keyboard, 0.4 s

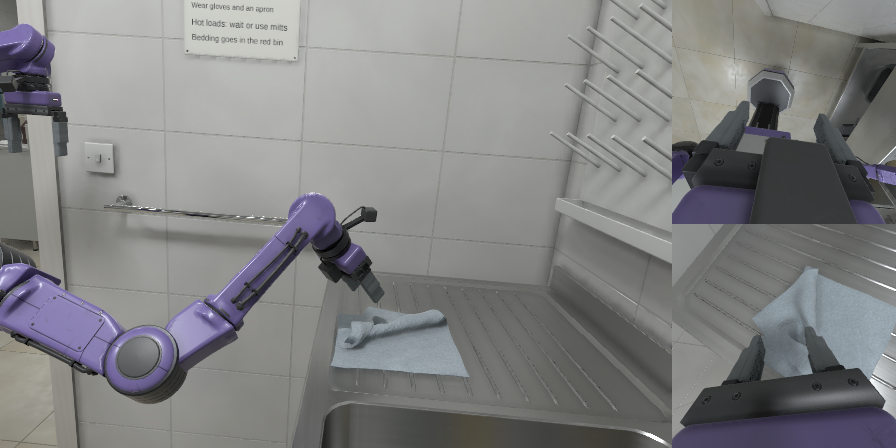R 80 320 815, 53 76 39, 60 0 -80, 57. L -649 108 973, 0 100 0, 100 0 -6, 94. Camera 1302, 2 23 97, 100 -7 0

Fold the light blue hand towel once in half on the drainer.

R> d29 f23 w62 k2 q24 j2 z3
